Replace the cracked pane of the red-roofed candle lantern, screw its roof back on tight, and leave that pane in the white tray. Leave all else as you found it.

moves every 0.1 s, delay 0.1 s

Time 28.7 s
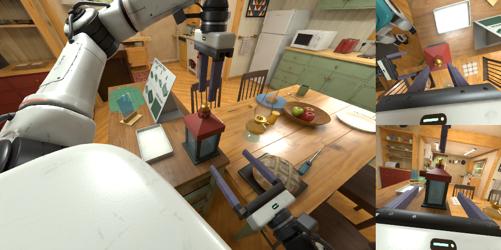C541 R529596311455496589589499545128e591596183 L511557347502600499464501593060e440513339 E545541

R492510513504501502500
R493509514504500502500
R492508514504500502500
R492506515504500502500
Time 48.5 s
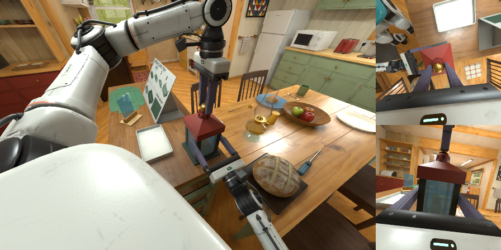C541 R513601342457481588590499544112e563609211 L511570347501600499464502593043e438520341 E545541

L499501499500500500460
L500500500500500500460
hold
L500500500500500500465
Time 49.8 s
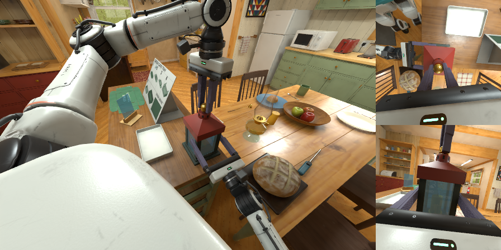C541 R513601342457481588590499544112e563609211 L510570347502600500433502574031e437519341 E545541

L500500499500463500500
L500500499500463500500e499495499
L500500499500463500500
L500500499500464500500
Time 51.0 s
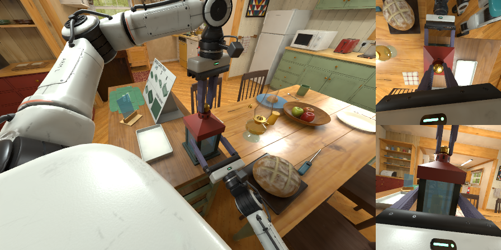C541 R513601342457481588590499544112e563609210 L509571346500600502425502434031e437515339 E545541

L499500499500464499500
L499500499500464499500e498495498
L499500499500463500500
L500500498500463500500
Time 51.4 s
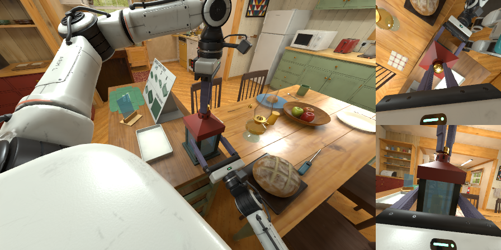C541 R513601342457481588590499544112e563609211 L510571345500600502471502404031e436514339 E545541

L500500498500464500500
L500500498500464500500e500494497
L500500498499465500500
L500500498499471500500
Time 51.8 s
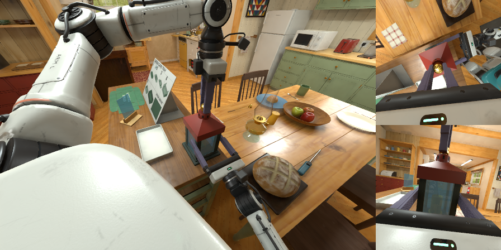C541 R513601342457481588590499544112e563609210 L510571345499600502527502404031e436512338 E545541

L500500499499476500500
L499500499499473500500e499495498
L499500498499467500500
L499500498499465500500
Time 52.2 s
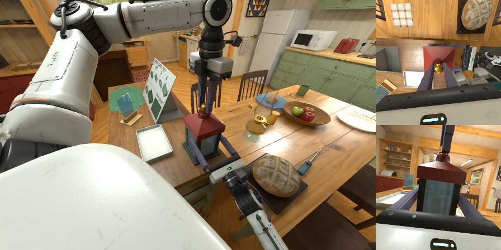C541 R513601342457481588590499544112e563609211 L511571345499600501565502424031e436510337 E545541

L499500498499464500500
L499500499499463500500e499495497
L499500499500463500500
L499500499500464500500
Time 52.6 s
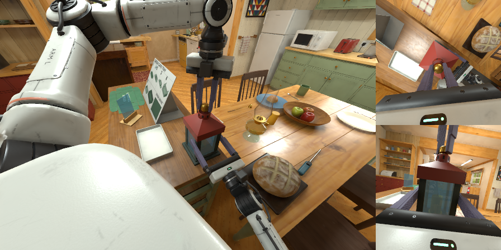C541 R513601342457481588590499544112e563609211 L511570345498600500595502469031e436508336 E545541

L499500499500464499500
L500500499500464499500e499494497
L500500499499464499500
L500500499500463499500
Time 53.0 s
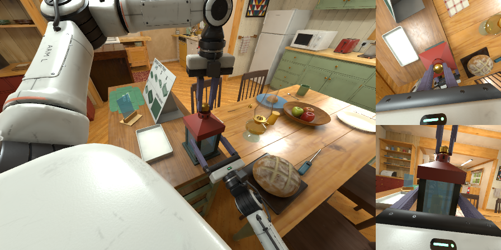C541 R513601342457481588590499544112e563609211 L512570346498600499597502524031e436506335 E545541

L500500499500465500500e499494497
L500500499500471500500
L500500499500476500500
L500500499500473500500
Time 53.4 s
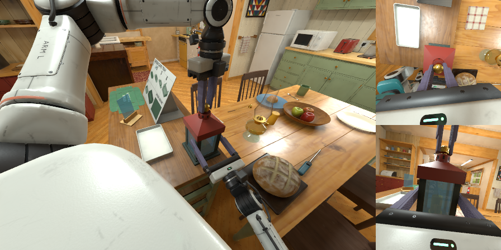C541 R513601342457481588590499544112e563609211 L512571346499600499572501569031e437504334 E545541

L500500499500468500500e499494496
L500500499500470500500
L500500499500475500500
L500499499500481500500
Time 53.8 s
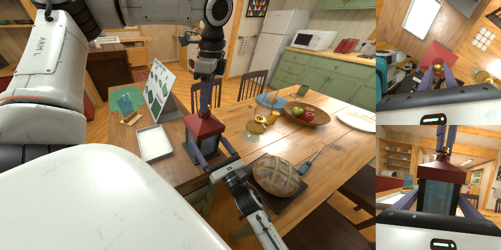C541 R513601342457481588590499544112e563609211 L511570347500600498536501593031e437502333 E545541

L500499499500487500500
L500498499500493499500
hold
L500497499500500500500
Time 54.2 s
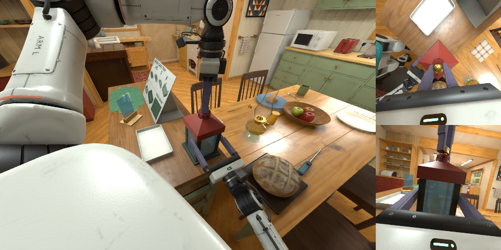C541 R513601342457482588590499544112e563609211 L511570347501600498515501599031e436502332 E545541

hold
hold
L500496499
L500495499
hold
hold
L500495499500500500514
L500495499500500500513
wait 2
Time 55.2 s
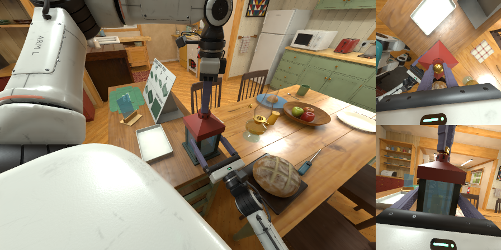C541 R513601342457482588590499544112e563609210 L511570347500600498514502599031e436501332 E545541

hold
L500500500500501500500
L500501501
L499503500
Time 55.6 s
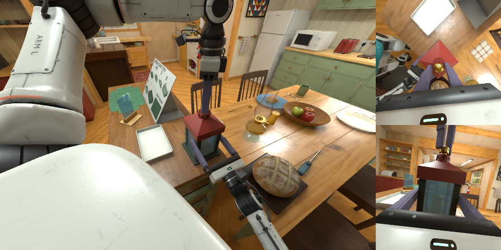C541 R513601342457482588590499544112e563609211 L511569347501600498515501599044e436501332 E545541

L499504500500505500500e499499499
L500503501500513500500
L501500500500525500500
L500500500500538500500
